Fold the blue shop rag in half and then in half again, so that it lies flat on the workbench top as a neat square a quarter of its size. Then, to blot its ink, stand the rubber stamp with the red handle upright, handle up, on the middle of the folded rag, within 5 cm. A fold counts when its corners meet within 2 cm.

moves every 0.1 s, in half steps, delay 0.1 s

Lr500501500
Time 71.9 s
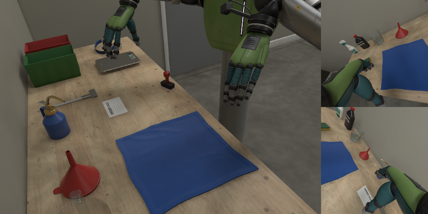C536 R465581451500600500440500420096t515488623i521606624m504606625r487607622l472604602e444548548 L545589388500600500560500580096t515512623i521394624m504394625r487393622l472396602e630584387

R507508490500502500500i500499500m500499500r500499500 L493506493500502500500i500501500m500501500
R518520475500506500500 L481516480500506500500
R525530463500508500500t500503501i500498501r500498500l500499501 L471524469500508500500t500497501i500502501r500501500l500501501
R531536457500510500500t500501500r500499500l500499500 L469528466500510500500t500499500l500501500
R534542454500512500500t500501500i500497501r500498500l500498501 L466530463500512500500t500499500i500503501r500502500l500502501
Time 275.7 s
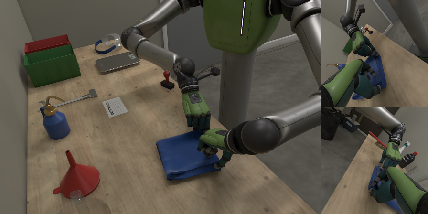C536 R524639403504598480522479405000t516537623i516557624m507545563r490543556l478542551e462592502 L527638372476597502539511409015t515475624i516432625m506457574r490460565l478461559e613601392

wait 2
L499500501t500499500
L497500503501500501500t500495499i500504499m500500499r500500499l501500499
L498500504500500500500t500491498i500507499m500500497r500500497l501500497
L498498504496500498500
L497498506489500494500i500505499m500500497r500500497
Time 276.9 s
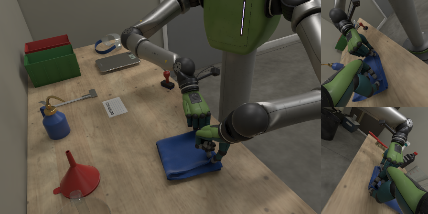C536 R524639403504598480522479405000t516537623i516557624m507545563r490543556l478542551e462592502 L526637374483598486539494408001t515464622i516440623m506457568r490460560l479460555e615598391

Lt500498500i500502500m500500497r500499497l500500498
Lt500498500i500502500l500499498
Li500502500m500499498
L499500499504500502500t500498500i500502500r499499499
L500500497506500503500t500498500l500499499
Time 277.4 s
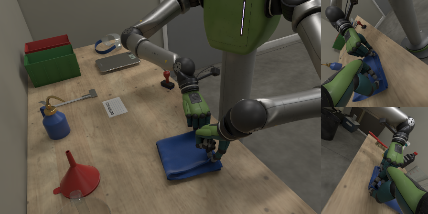C536 R524639403504598480522479405000t516537623i516557624m507545563r490543556l478542551e462592502 L526637374483598487540494408000t515462622i516443624m506456563r490459557l479459552e615599391

L502500493510500505500t500498500i500502500m500499499r499498499
L503500492513500505500t500497500i500503500
L503500492514500506500i500503499
L503500492514500506500t500497500i500504499
L502500490514500506500t500496499
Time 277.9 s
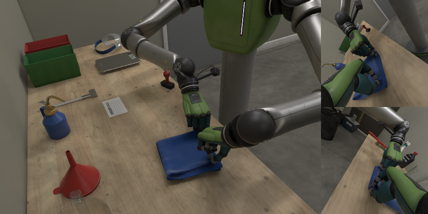C536 R524639403504598480522479405000t516537623i516557624m507545563r490543556l478542551e462592502 L527637372478598498539507408000t515460623i516444624m506455562r490457556l478458551e614599391

L500500492514500506500
L502500493513500505500i501505499
L503500494510500505500
hold
Lt501495499i501505498
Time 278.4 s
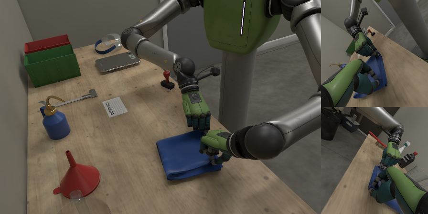C536 R524639402504598480522479405000t516537623i516557624m507545563r490543556l478542551e462592502 L527637371474596507539517410000t516460623i516444625m506455562r490457556l478458551e612600392

Lt500495499
hold
Lt500494498i501507498
L500500497503500500500t500493497i501508497
Li501509497
L502500496504500502500
L502500493506500503500
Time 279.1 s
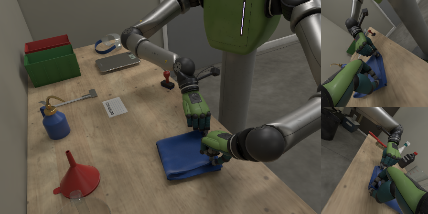C536 R524639403504598480522479405000t516537623i516557624m507545563r490543556l478542551e462592502 L527637370473596509539519410000t516460623i516444624m506455562r490457556l478458551e612600392

L502502493507500502500
L500502494507500502500
L502502493506500503500
L502500493506500503500
hold
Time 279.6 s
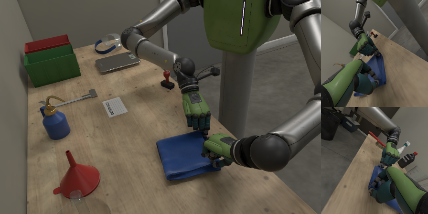C536 R524639402504598480522479405000t516537623i516557624m507545563r490543556l478542551e462592502 L527637369471594515538526411000t515460623i516444624m506455562r490457556l478458551e610600392

hold
hold
R500500503
R498498504
R498498504t500502500i500497499m500500502r500499502l500499501
R498496507t500496501i500503500m500499507r500499504l501497503
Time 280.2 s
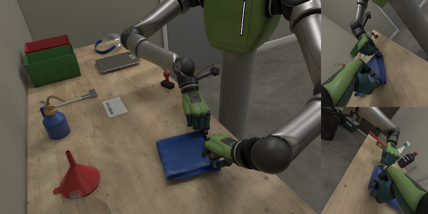C536 R524638403504598480522479405000t515537623i516557624m507545563r490543556l478542551e462591503 L527637369471594515538526411000t515460623i516444624m506455562r490457556l478458551e610600392

R498496507t500492501i499508501r500496507l501498507
R498498507t500493501i499506501m499499509r500498508
R498498507t500490501i499509501l500500505
R498498507t500496500i500503500l500500502
R500496506t500493500i500507500l500500501
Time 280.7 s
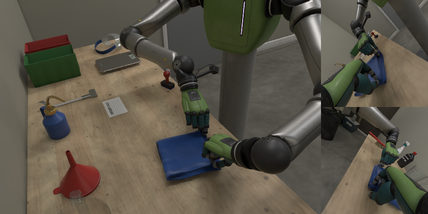C536 R523638405504598480522479405014t515526624i515567625m506543574r490540565l479539559e461591504 L527637368471594515538526411000t515460623i516444624m506455562r490457556l478458551e610600392

R500496506t500499500i500501500
R497496506t500494500i500507500
R497496506t500494500i500506500
R498492504 Lt500495499i501506498m500500502r500501502l500501501
R500488503 L500498497t500503501i500499500m500501507r500501503l501502506
